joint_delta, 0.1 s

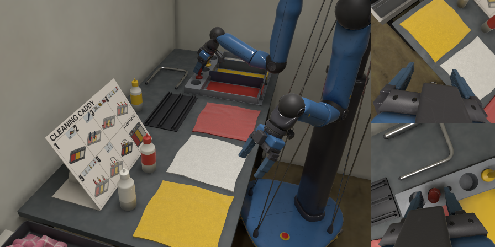R joints 45 -4 113 2 -84 -4, 381 -509 908, 33 -27 -90, -65 -76 0, 55. L joints 30 -11 132 11 -92 -18, 417 360 979, 50 7 -86, 14 -99 0, 94. Torso joints 740. Base. Camera 789 1154 1708, -16 -81 -56, -98 20 0

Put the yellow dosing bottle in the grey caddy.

R483504553494443513500 B500500500
